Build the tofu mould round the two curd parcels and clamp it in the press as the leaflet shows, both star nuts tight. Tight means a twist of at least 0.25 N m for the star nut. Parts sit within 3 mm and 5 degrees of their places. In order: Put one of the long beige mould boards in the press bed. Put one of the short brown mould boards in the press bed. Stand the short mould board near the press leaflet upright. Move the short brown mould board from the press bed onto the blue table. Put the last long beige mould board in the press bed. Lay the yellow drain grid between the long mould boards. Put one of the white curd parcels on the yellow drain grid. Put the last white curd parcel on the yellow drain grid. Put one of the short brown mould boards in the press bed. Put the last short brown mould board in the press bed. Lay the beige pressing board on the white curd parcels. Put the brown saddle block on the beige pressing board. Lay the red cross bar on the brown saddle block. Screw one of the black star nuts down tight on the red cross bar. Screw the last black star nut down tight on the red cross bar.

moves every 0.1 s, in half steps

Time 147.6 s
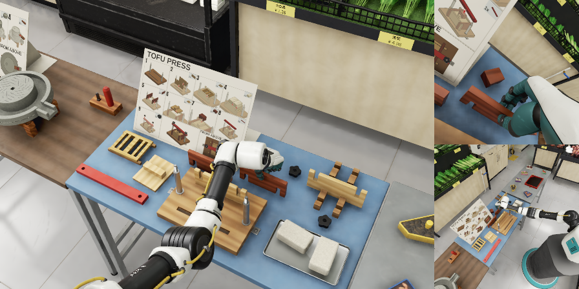C550 R524789465499600494551506586007t515536624i524558625m507558625r490543556l478542551e474738377

hold
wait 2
R500496496
hold
hold
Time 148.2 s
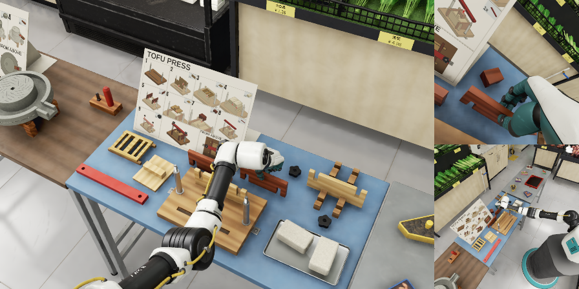C550 R525789465499600494551505586007t515536624i524558625m507558625r490543556l478542551e475738376

hold
R498502498500500498500
R498506498
R496510498
R498510498
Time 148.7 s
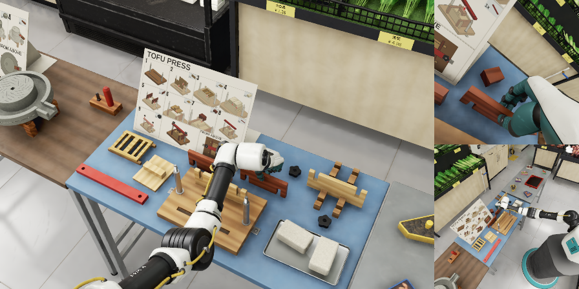C550 R525790465500600494551505586007t515536624i524558625m507558625r490543556l478542551e474738376

R498510498
R496506498
hold
R496502498
